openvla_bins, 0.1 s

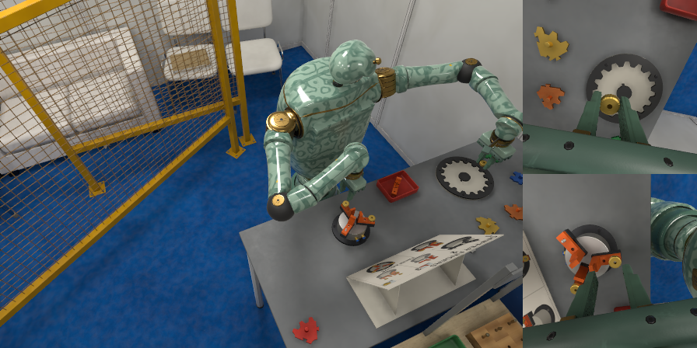R 313 71 1264, 5 62 79, -46 -68 56, 35. L 843 -41 1303, 5 61 79, -39 -72 58, 25. Base. Camera 2093, -5 -62 -79

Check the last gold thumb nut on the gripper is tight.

115 137 119 128 128 128 80 128 128 128 128 128 128 31 128 128 128
